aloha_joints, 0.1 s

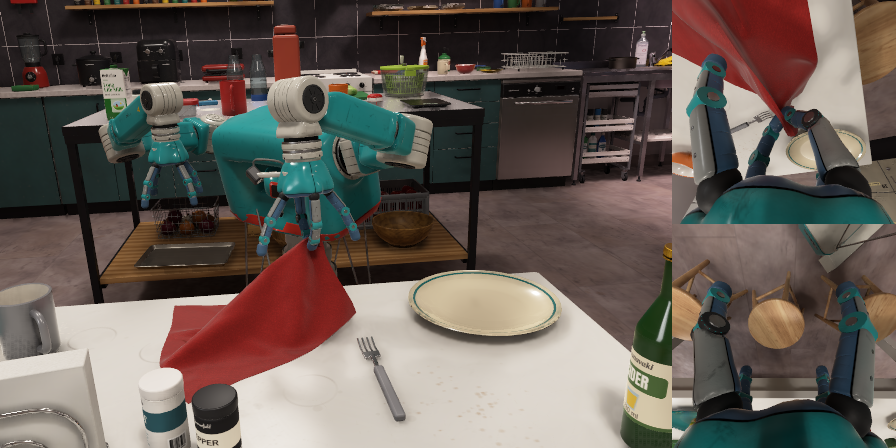R joints 104 22 -49 85 91 -115 -4, 447 9 102, 0 0 -100, 0 100 0, 126, tips 0 -73 123, 72 0 123, 0 72 123, -72 0 123. L joints 98 78 -62 63 -93 107 -112, 565 522 130, 6 11 -99, -47 -87 -12, 0, tips 0 5 123, 77 0 121, 0 -6 122, -75 0 122. Torso joints 185. Camera 1182 1079 426, -74 -60 -31, -62 78 -3
[1.719, 1.359, -1.077, 1.094, -1.622, 1.873, -1.948, 0.00, 0.000, 0.005, 0.123, 0.077, 0.000, 0.121, 0.000, -0.006, 0.122, -0.075, 0.000, 0.122, 1.822, 0.379, -0.855, 1.490, 1.588, -2.003, -0.070, 1.00, 0.000, -0.073, 0.123, 0.072, 0.000, 0.123, 0.000, 0.072, 0.123, -0.072, 0.000, 0.123, 0.185]

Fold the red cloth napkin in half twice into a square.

[1.735, 1.382, -1.093, 1.248, -1.570, 1.898, -1.663, 0.00, 0.000, -0.028, 0.093, 0.076, 0.000, 0.122, 0.000, 0.034, 0.078, -0.075, 0.000, 0.122, 1.823, 0.379, -0.854, 1.490, 1.588, -2.004, -0.070, 1.00, 0.000, -0.073, 0.123, 0.072, 0.000, 0.123, 0.000, 0.072, 0.123, -0.072, 0.000, 0.123, 0.184]
